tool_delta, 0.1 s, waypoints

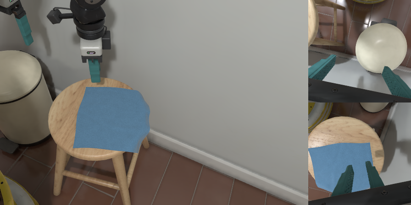R -104 547 483, 0 100 -1, -13 1 99, 30. L -366 536 606, 0 100 0, -92 0 39, 110. Camera 1114, 9 81 58, 99 -11 0

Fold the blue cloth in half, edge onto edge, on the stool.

R529529507499500514500 L500510500500500500500
